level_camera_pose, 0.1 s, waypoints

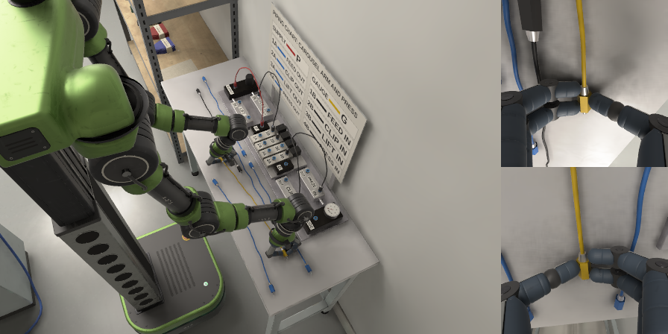R 124 1303 478, 14 98 -14, 89 -6 45, 8, tips 0 -13 129, 12 12 131, -12 12 131. L -112 1303 870, -3 98 19, -87 6 -49, 7, tips 0 13 129, 12 -12 131, -12 -11 131. Base. Camera 2105, 0 84 54, 100 0 0
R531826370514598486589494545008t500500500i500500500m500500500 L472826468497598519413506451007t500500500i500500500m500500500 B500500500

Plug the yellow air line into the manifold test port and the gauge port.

R531825370514598486589494545005t500502499i500499499m500499499 L472825467497598519413507450000t500497498i500503498m500502498
